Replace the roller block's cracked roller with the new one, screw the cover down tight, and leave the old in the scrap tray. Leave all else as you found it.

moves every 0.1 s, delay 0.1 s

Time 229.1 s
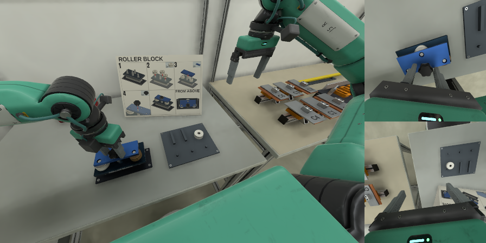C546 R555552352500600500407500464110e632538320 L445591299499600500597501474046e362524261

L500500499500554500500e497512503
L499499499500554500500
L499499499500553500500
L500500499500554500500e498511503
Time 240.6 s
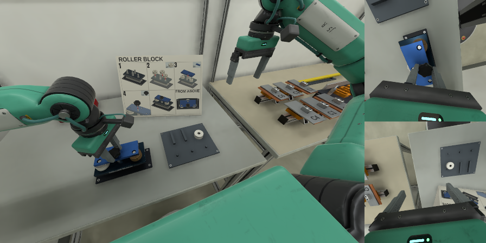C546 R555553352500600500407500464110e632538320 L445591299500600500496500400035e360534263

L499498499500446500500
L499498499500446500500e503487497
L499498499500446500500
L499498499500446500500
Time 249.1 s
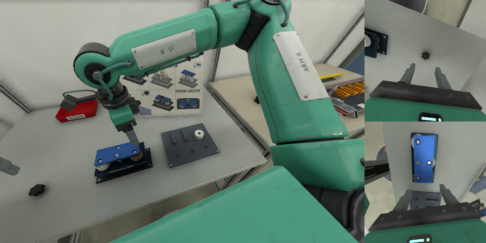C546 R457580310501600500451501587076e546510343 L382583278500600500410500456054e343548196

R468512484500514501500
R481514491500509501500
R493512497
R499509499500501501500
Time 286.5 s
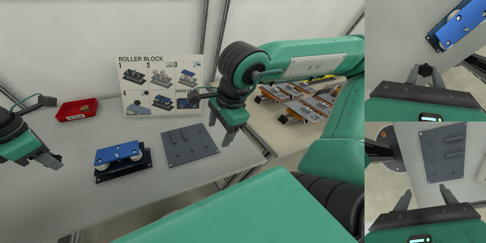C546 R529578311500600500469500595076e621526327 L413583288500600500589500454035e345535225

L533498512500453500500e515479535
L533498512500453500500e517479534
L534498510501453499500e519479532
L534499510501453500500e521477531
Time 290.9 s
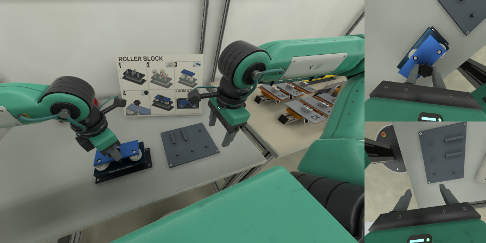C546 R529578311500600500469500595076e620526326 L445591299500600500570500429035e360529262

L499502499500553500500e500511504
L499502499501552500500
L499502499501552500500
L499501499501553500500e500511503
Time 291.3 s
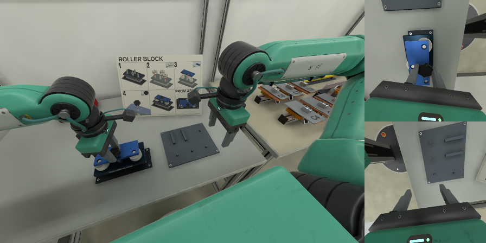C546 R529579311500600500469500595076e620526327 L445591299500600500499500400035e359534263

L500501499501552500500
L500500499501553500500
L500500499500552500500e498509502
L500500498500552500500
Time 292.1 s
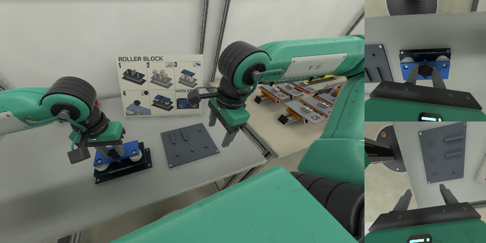C546 R529578311500600500469500595076e621526326 L446591299500600500400500500035e359542266

L499497498500553500500
L499497498500553500500e500508502
L499496498500548500500
L499496498500530500500
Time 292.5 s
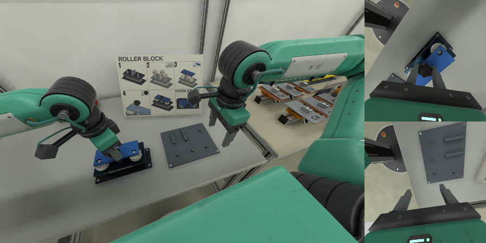C546 R529578310500600500469500595076e620526326 L445591299500600500429500570035e359546267

L499496498500511500500
hold
hold
L500499498500500500500
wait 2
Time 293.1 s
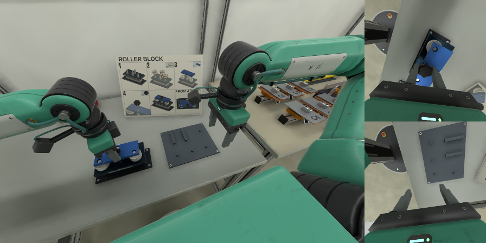C546 R529579310500600500469500595076e620526326 L446591299500600500443500582035e359548267

hold
L500499499500500500500
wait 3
L500499499500500500514
L500499499500500500511
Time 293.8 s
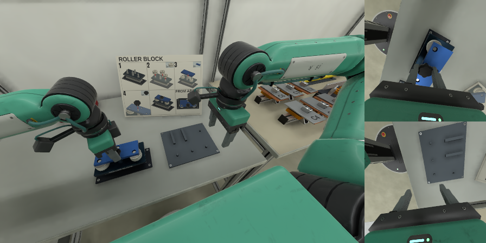C546 R529579311500600500469500595076e621526326 L446591299500600500443500582036e359548267

hold
L500499498500485500500
L499498498500463500500
L499498499500450500500e499491497
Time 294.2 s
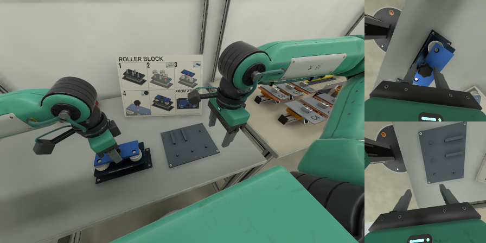C546 R529579311500600500469500595076e620526326 L446591299500600500431500572046e359547267

L500499499500447500500
L500499499500447500500
L499499499500446500500e498491496
L499499499501446499500
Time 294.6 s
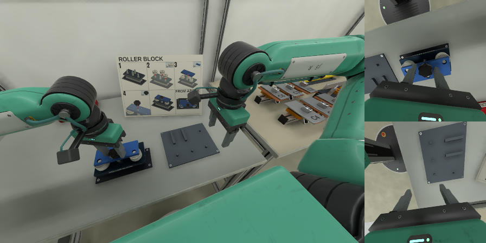C546 R529579311500600500469500595076e620526326 L445591299499600500400499501046e359544266

L500499498501446500500
L500499498500446500500e500489497
L500499499500447500500
L500499499500446500500
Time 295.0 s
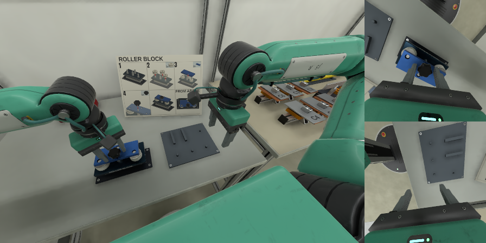C546 R529579311500600500469500595076e620526326 L445591299500600500431500428046e359539265

L500500499500447500500e501491498
L500500499501446500500
L500500499501446500500
L500499499500447499500e501490496
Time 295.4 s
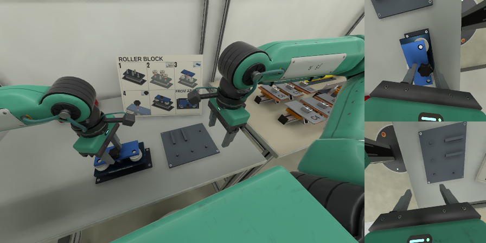C546 R529579311500600500469500595076e620526326 L445591299499600500504500400046e360535264

L499499499500447499500
L499498499500446500500
L500499499500446500500e503488498
L500499499501446500500
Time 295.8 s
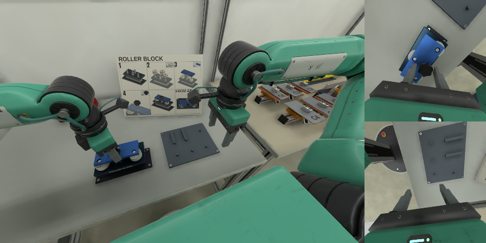C546 R529578311500600500469500595076e621526326 L445591299500600500575500433046e360530262

L500499499500447500500
L500500499500447500500e504488498
L501500499500446500500
L501499498500446500500
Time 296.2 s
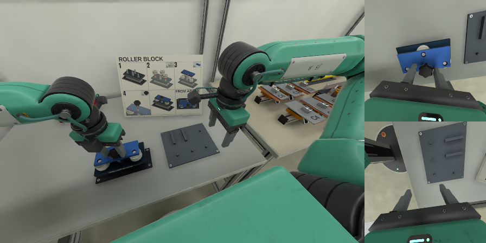C546 R529579311500600500469500595076e621526326 L445591299500600500600500508046e361525261

L500499498500447500500
L499499499500446500500e505486497
L500499499500446500500
L500499499500460500500
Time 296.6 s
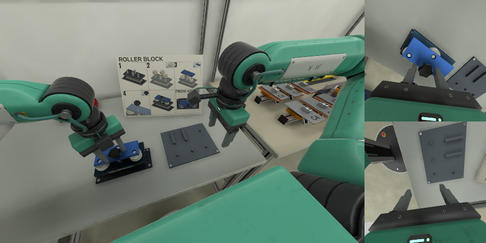C546 R529579311500600500469500595076e621526327 L445591299500600500564500577046e363520260

L500500499500482500500
hold
hold
L500499499500500500460
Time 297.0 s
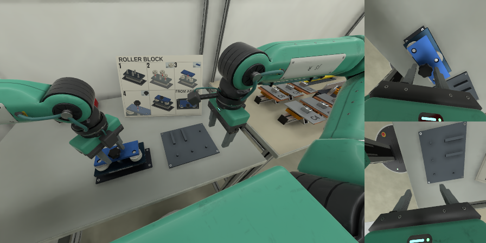C546 R529579311500600500469500595076e620526327 L445591299500600500542500591046e364517259

L500499499500500500460
L500499499500500500464
hold
hold
L500499499500514500500
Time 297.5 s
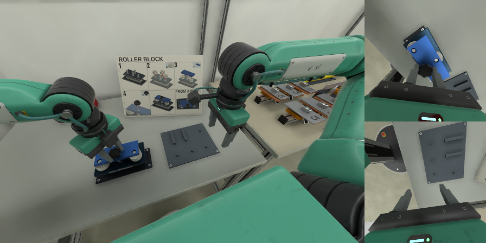C546 R529579311500600500469500595076e620526327 L445591299500600500542500591035e364517259

L500499499500536500500e498508502
L500499499500550500500
L500499498500554500500
L499499498500554500500e495513503
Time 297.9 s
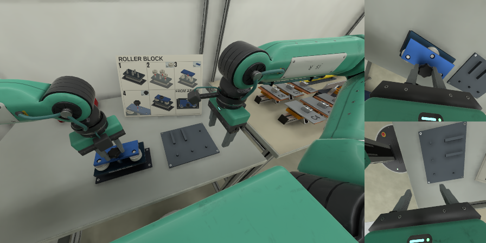C546 R529578311500600500469500595076e620526326 L445591299500600500583500556035e363520260

L499499498500554500500
L499499498500553500500
L499499498500554500500e497512503
L499499498500554500500
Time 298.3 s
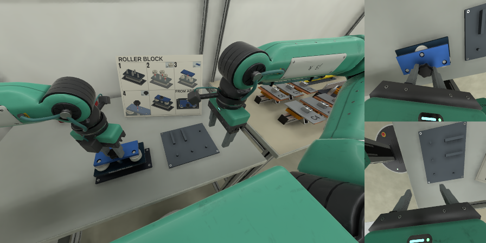C546 R529579311500600500469500595076e620526326 L445591299500600500598500479035e361526261

L499499498500554500500
L499499498500554500500e497512502
L499499498500554500500
L499499498500554500500
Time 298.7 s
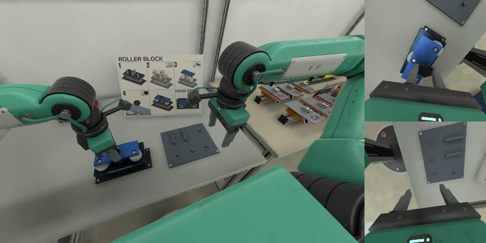C546 R529579311500600500469500595076e620526326 L446591299500600500552500415035e360531263

L499499498500553500500e498510502
L499499498500553500500
L499499498500554500500
L499498498500555500500e498510502
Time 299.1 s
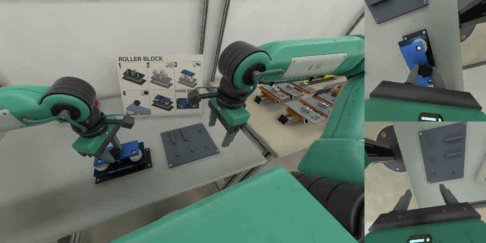C546 R529578311500600500469500595076e620526326 L446591299500600500475500403035e360535264

L499498498500555500500
L499498498500553500500
L499498498500554500500e499509501
L499499498500554500500
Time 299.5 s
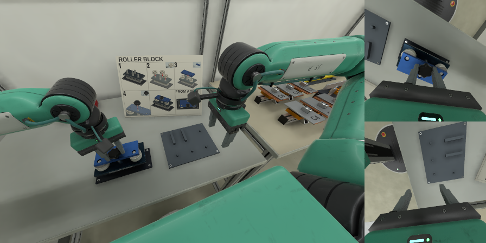C546 R529579310500600500469500595076e620526326 L446591299500600500413500452035e359541265

L499499498500554500500
L499499498500555500500e500509502
L499499498500554500500
L499499498500554500500
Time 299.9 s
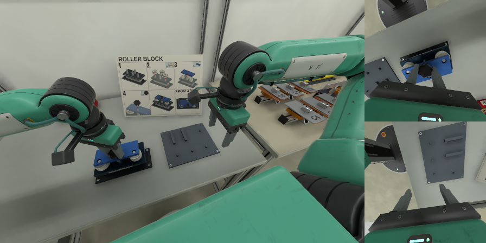C546 R529579311500600500469500595076e620526326 L445591299500600500405500530035e359544266

L500499498500554500500e501510503
L500499498500540500500
L500499498500518500500
hold
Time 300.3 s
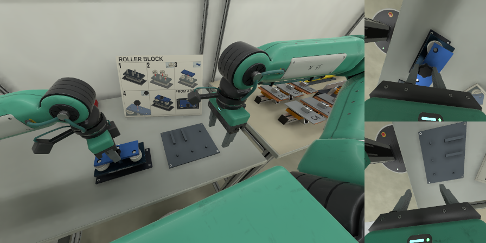C546 R529579310500600500469500595076e621526326 L445591299500600500443500582035e359548267

hold
L500499498500499500514
L500499498500499500511
hold
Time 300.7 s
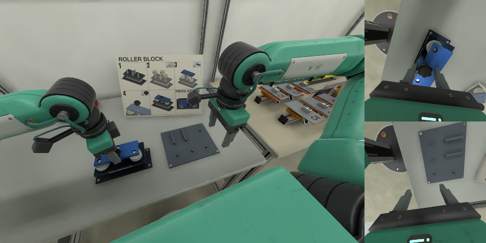C546 R529579311500600500469500595076e621526326 L445591299500600500444500583047e359548267

L500499499500500500500
L500499499500495500500
L500500499500476500500
L500500499500456500500e500491498
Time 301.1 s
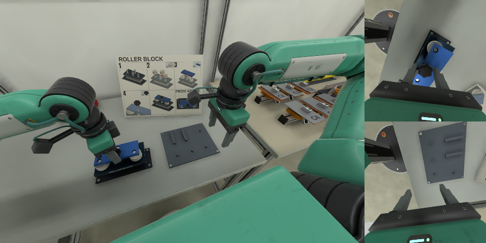C546 R529579311500600500469500595076e620526326 L445591299500600500438500578046e359548267

L500499499500447500500
L500499499500446500500
L500499499500447500500e500491498
L499499500500446500500
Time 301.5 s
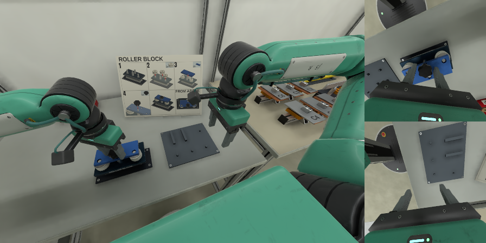C546 R529579311500600500469500595076e620526327 L445591299500600500401500512046e359545266

L499499499500447500500
L499499499500446500500e500490497
L500499499501446500500
L501499499501446500500
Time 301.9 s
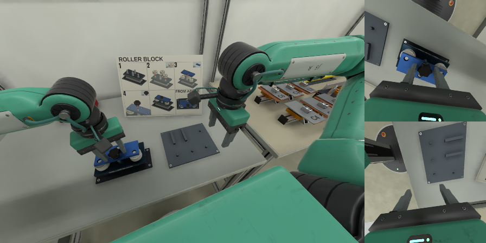C546 R529579311500600500469500595076e621526326 L445591299500600500422500437046e359541265

L501499499500446500500e501490498
L500500499500446499500
L500500498500446500500
L499500498500446500500e501490497
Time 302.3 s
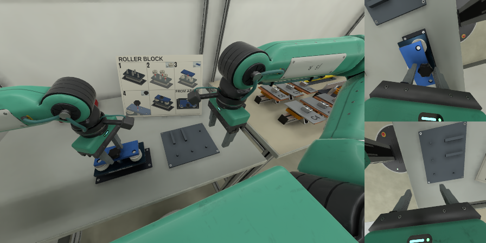C546 R529579311500600500469500595076e620526326 L445591299500600500492500400046e359536264

L500499499501447500500
L500499499501447500500
L500499499500446500500e502488497
L499499499500447500500
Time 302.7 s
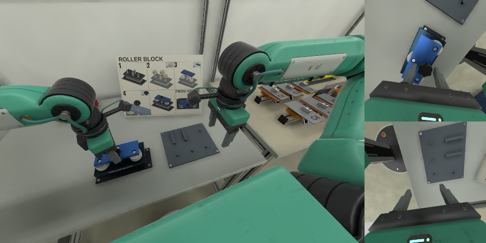C546 R529579311500600500469500595076e620526327 L445591299500600500566500425046e360532263

L500499499500446500500
L500499499500446500500
L500499499501447500500e503487497
L500499499501447500500
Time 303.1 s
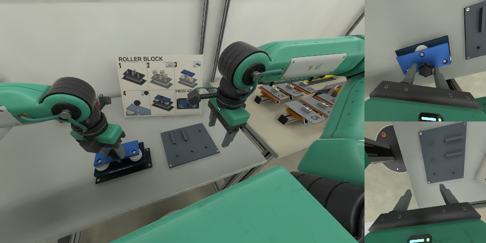C546 R529579311500600500469500595076e620526326 L445591299500600500600500496046e361527262

L500499499500446500500
L500499499500446500500e504487497
L500499499500446500500
L501499499500452500500
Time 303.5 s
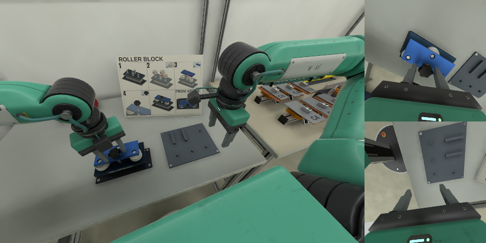C546 R529579311500600500469500595076e621526326 L445591299500600500572500569046e362521260

L501499499500471500500
L500499499500490500500
hold
hold
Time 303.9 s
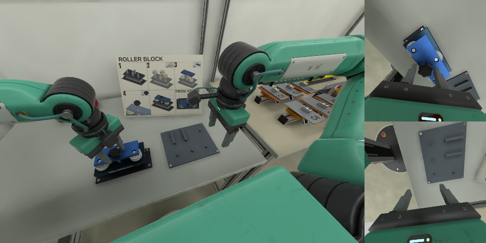C546 R529579311500600500469500595076e620526326 L445591299500600500543500590046e363518260

L500499499500500500460
L500499499500500500460
L500499498500500500464
hold
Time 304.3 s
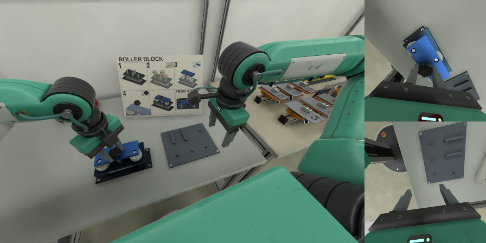C546 R529579311500600500469500595076e620526327 L445591299500600500543500590035e364518260

L500499498500506500500
L500500498500525500500e499505502
L500500498500544500500
L500500498500552500500
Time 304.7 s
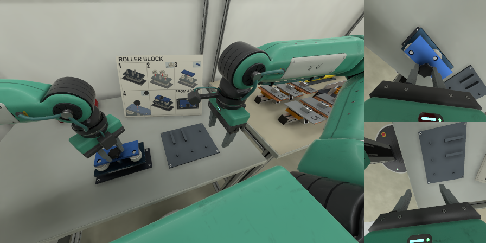C546 R529579311500600500469500595076e620526326 L445591299500600500563500577035e363519260

L500500498500554500500e496514504
L500500498500555500500
L500500499500555500500
L500500499500554500500e496513503
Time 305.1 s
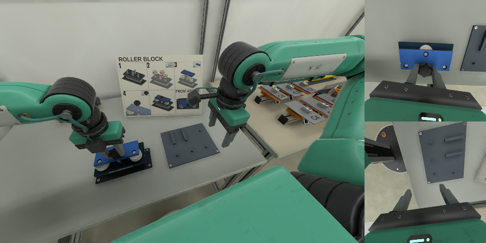C546 R529579311500600500469500595076e620526326 L445591299500600500600500508035e362524261

L499500499500554500500
L499500498500554500500
L499500498500553500500e498511502
L500500498500554500500
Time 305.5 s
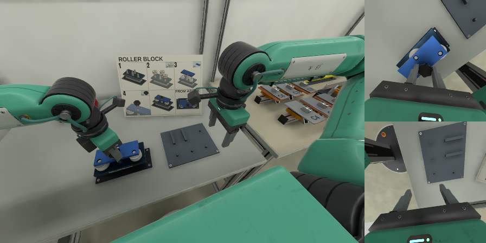C546 R529579311500600500469500595076e620526326 L445591299500600500574500433035e360530262

L500500499500554500500
L500500499500554500500e500511504
L500500499500554500500
L500499499500554500500
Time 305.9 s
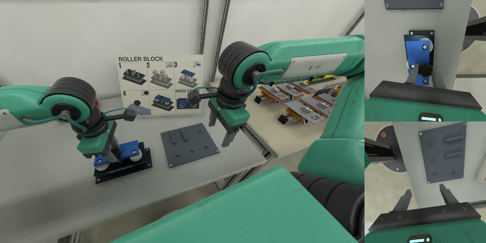C546 R529579311500600500469500595076e621526326 L446591299500600500504500400035e360534264

L499499499500554500500e499510502
L500500499500553500500
L500500499500554501500
L499500499500554500500e501510503
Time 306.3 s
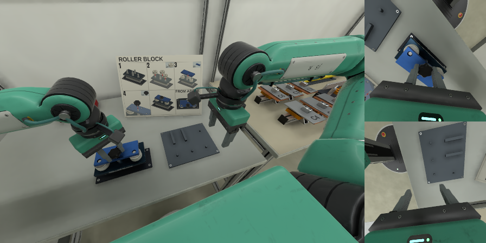C546 R529579311500600500469500595076e620526327 L446591299500600500430500428035e359539265

L499500499500554500500
L499500499500555501500
L499500498500554500500e500509502
L500500498500554500500
